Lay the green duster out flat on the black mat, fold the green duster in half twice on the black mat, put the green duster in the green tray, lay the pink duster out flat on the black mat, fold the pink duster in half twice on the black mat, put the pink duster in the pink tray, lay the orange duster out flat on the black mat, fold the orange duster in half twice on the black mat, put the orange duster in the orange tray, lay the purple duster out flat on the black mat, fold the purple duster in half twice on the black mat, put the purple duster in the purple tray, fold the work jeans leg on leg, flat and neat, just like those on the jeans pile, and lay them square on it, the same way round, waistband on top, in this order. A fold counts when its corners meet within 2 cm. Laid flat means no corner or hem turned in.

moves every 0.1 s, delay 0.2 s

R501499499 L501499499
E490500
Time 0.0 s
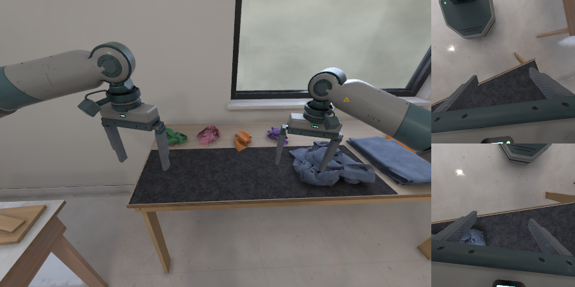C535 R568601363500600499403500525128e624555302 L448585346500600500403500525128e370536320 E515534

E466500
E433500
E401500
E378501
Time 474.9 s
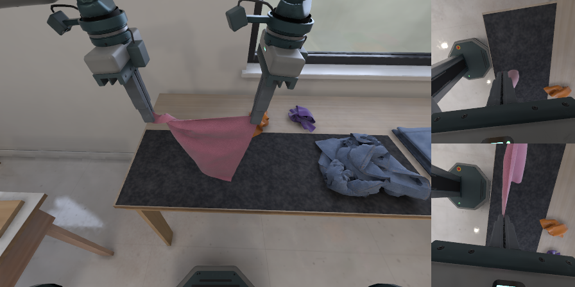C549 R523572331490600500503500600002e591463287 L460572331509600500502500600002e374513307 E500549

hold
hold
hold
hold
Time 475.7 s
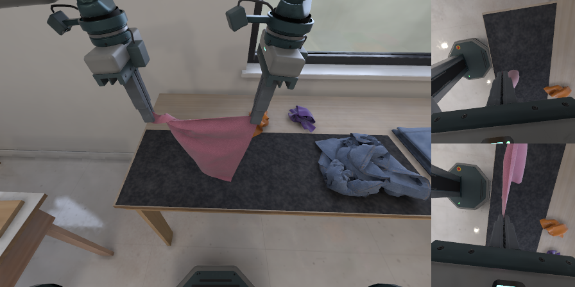C549 R523572331490600500503500600002e591463287 L460572331509600500502500600002e374513307 E500549

hold
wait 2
L501499499499496500500
L501499499499490500500
L502499499498483500500e502494499
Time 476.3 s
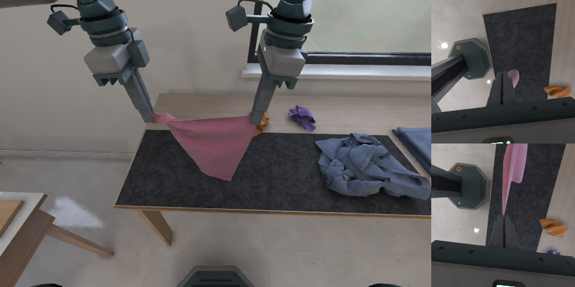C549 R523572331490600500503500600002e591463287 L460572331509600500501500600002e374513307 E500549

L502499499497479500500
L503499499496476500500
L502499498496474500500
L503499499496473501500
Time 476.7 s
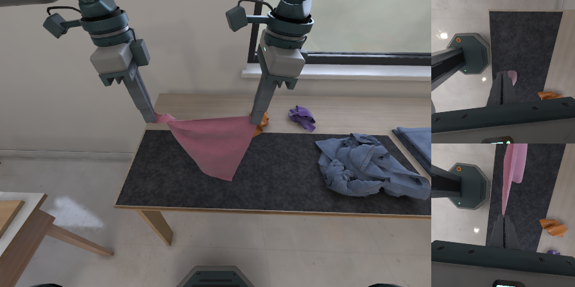C549 R523573331491600500503500600002e591463287 L460572332509600498481503598002e374511307 E500549

L503499499496473501500
L503500499496473500500e503493498
L503499499497473500500
L502499498497473500500
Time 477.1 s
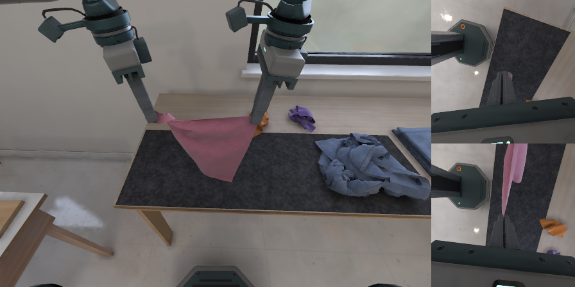C549 R523573331491600500503500600002e591463287 L461572331509599497453508588002e375510306 E500549

L502498498497473500500
L502499498496473500500
L502499499496473500500
L501500498496473500500e500494496
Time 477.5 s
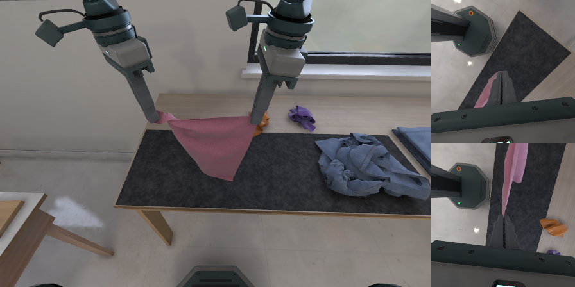C549 R523572331491600500503500600002e591463287 L462572331511599496430510570002e375507305 E500549

L501499498496473500500
L501499498496473500500
L501498498496473499500
L501498498496473499500
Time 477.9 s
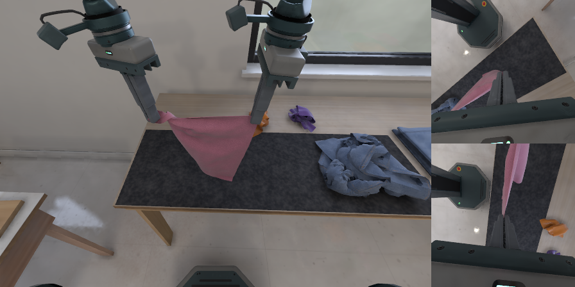C549 R523572331491600500503500600002e591463287 L462572331512599495412513546002e375505304 E500549

L501499498496473499500
L501499498496473499500e498494494
L501499499496473499500
L501499499496473498500
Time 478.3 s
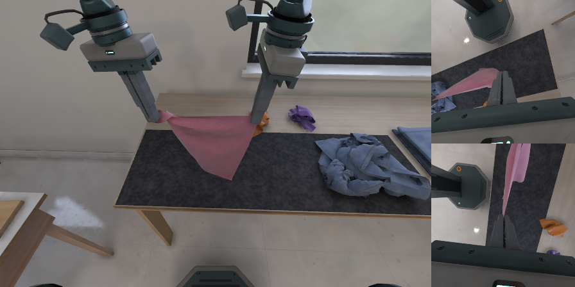C549 R523572331490600500503500600002e591463287 L462572330515599494403516518002e374504302 E500549

L501500499496473498500
L500500499495473498500
L500499499495473499500e497494494
L500498499495473499500
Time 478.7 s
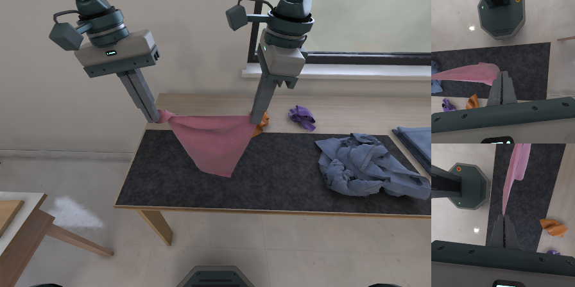C549 R523572331490600500503500600002e591463287 L463572331519598495402518488002e373502300 E500549

L500498499496473499500
L500499499496473499500
L499500499496473499500
L499500499495473498500
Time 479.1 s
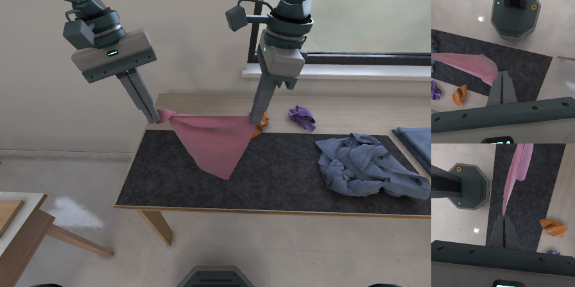C549 R523573331490600500503500600002e591463287 L463572331522597496410519459002e372501297 E500549

L498500499494474497500e495497492
L498499499492475496500
L498499498490476494500
L498499498489476492500
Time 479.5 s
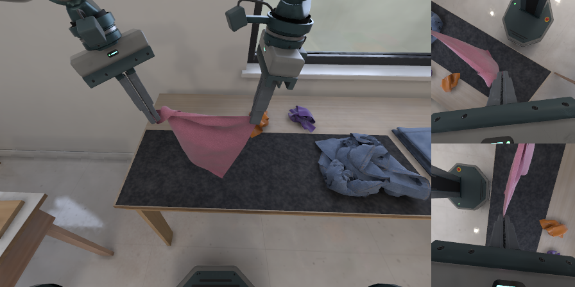C549 R523573331490599500503500600002e591464287 L463572331527596496426518435002e370500294 E500549

L497500498489477491500
L496500499488477491500
L495500499488477491500
L494499500488477492500
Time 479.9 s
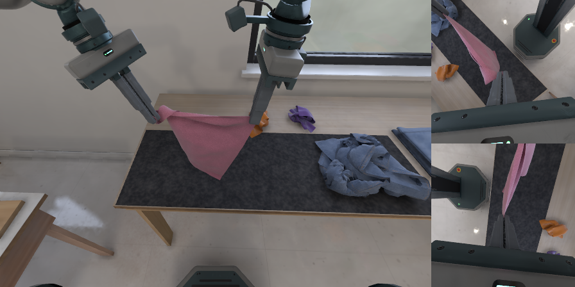C549 R523573331490599500503500600002e591464287 L463572330538592493446515417002e365504292 E500549

L494499500488477492500
L492499501488476492500e483512483
L491500501489477492500
L490500501491480494500
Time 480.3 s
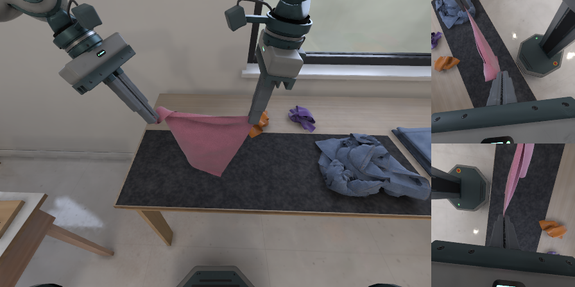C549 R522572331489599501503500600002e591464287 L463572330550586491469508405002e359509288 E500549

L490499501493485496500
L491499501496490499500
hold
hold
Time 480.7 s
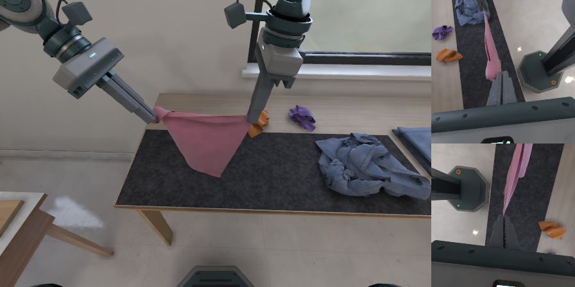C549 R521572331488599501503499600002e591464287 L462572331558581492486501401002e355512284 E500549

hold
L493500501500498503500
hold
hold
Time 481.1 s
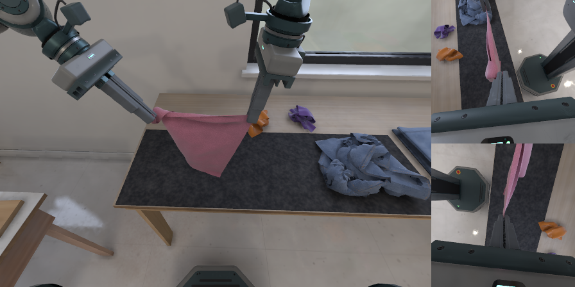C549 R521572331488599501503499600002e591464287 L462572331559580493487500401002e355512283 E500549

L492499501
hold
hold
hold
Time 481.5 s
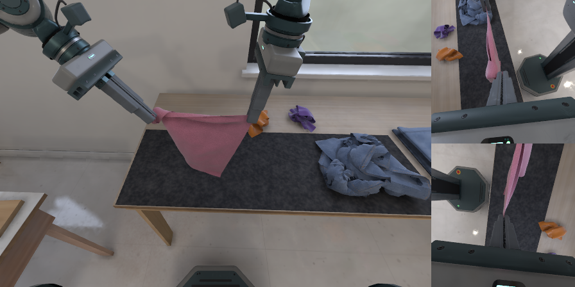C549 R521572331488599501503499600002e591464287 L462572331559580492488500401002e355512284 E500549

hold
hold
hold
hold
hold
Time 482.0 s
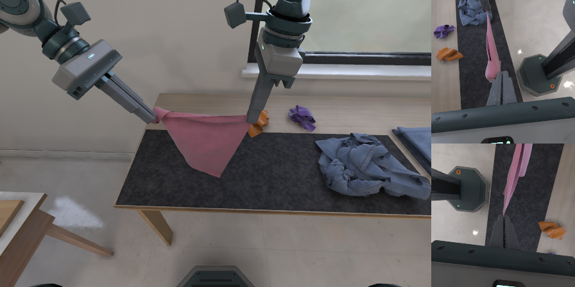C549 R521572331488599501503499600002e591464287 L462572331559580492488500401002e355512283 E500549

R509499497 L495500500503502505500
R508498497e501503506 L497501499505507507500
R506497498 L500502499508512510500
R505496500e504507510 L503502500510516512500
R503495501e504508510 L505502500512519513500
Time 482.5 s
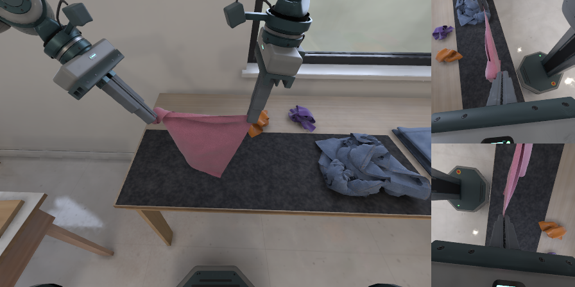C549 R521572331489599501503500600002e592464288 L463572330556582492481503402002e357511285 E500549

R501494501e505509511 L507502500513521513500
R499492501 L507502500513522512500
R497492501500500499500e504508509 L508502499512523511500
R496492500 L508502499512523511500
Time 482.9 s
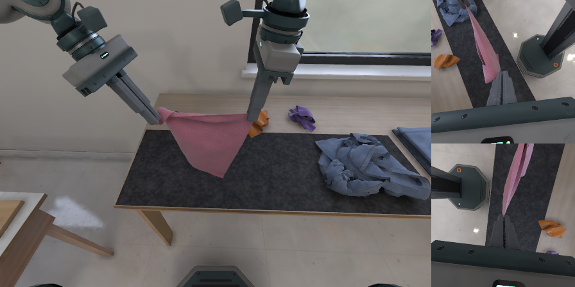C549 R521570332490600500503500600002e593466290 L464573331543590492460511409002e363505291 E500549

R495493500e505510511 L508502499512523511500
R496492501 L507502499511523509500
R496492501e505509511 L507503499510524507500
R495492501 L506503499509525505500
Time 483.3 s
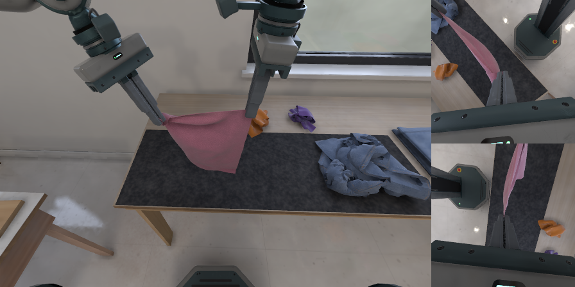C549 R519568332491600500503500600002e594468292 L466574331531595495438516424002e371500295 E500549

R495493501 L505503499507525503500
R495492501 L505503499506526502500e509504512
R495492501 L505504499505526501500
R495492501 L504504499505527501500
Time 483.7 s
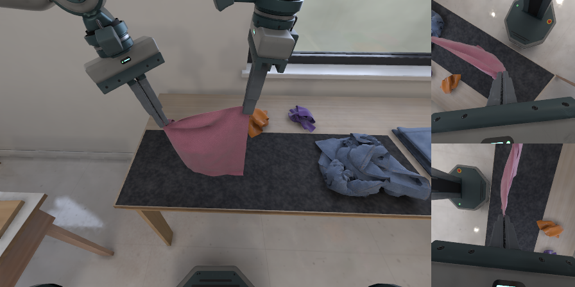C549 R518566333491600500503500600002e594469294 L468576331525597495419519445002e374500299 E500549

R495492501 L504504499505527501500
R495492500 L504505500505527501500
R495492500 L504506500506526501500e507507511
R495493500 L504506501506526501500
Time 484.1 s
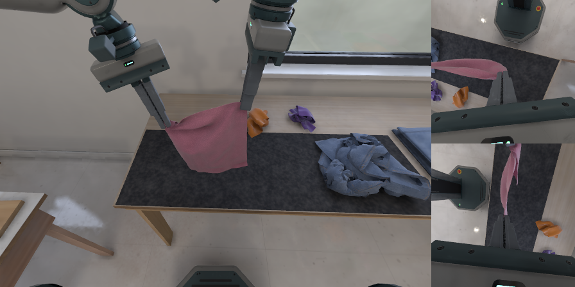C549 R516564334491600500503500600002e593469294 L469577331522597494406520472002e376503303 E500549

R495493500 L503506500506526501500
R495493500 L503506500505526501500
R496492501 L502507500505527501500
R496492501 L502507500505527501500
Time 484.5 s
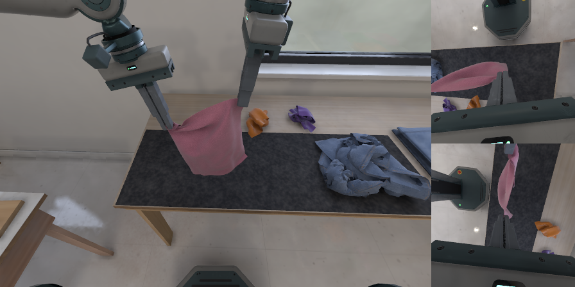C549 R514562334491600500503500600002e592468294 L470579331520598494402520500002e378505306 E500549

R497493502 L502507500505526501500e505507509
R497493501 L503507500507525499500
R497493501 L504506501508525497500
R496493501 L505506501510524495500
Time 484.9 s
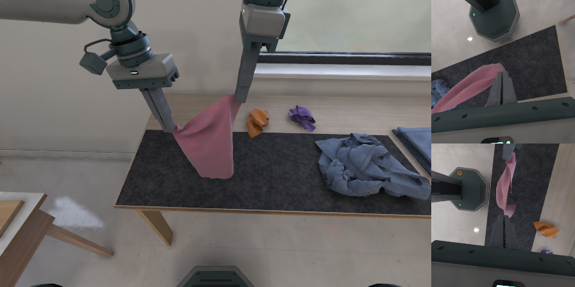C549 R513560335491600500503500600002e591468294 L470582332517598494406518529002e379508308 E500549

R496492502 L505506502511524494500
R496492503 L505505501511523493500
R497492502 L505506501511523493500
R497493502 L504506501512523493500e485517495
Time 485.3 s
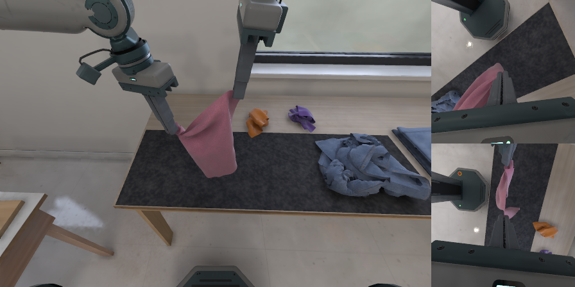C549 R512557336491600500503500600002e590468294 L471584333522598500418519555002e376512309 E500549

R497493502 L505507501512523492500
R496492502 L505506501512523492500
R496492502 L505506501511524492500
R496492502 L504507501511523492500
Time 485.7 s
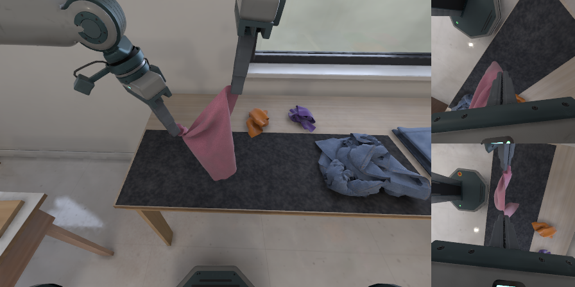C549 R511555337491600500503500600002e588468295 L473586333530595505436516575002e371517307 E500549

R496493502 L505508500511523492500
R496493501e493499502 L505508500512523492500e486521494
R495493501 L505508500512523493500
R495493501 L505508500512523492500
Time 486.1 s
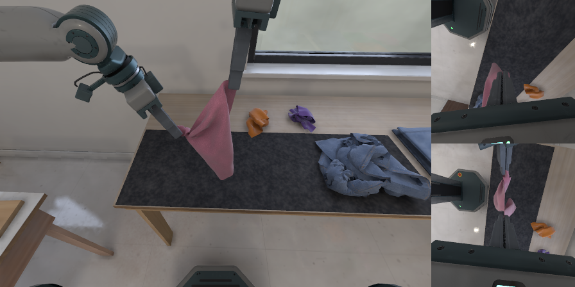C549 R509553338491600500503500600002e587467295 L474589334540591507459511591002e366525305 E500549

R495493502 L505509500511522491500
R496494501 L505509500509517486500
R496494501 L506509500506512481500
R496494501 L507510500504508477500
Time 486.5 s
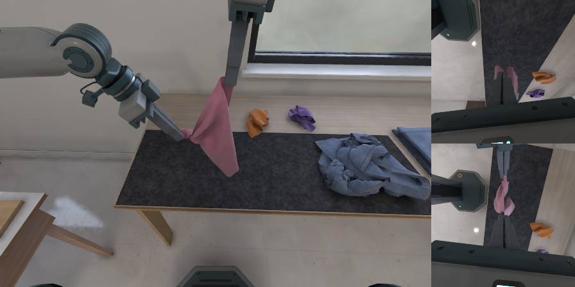C549 R507551339491600500503500600002e585467295 L475592335551586507482502598002e362532302 E500549

R495493500 L508510500503506474500
R495493501 L508512501502506473500
R496493502 L507513502502505473500
R496493502 L507515503502505474500
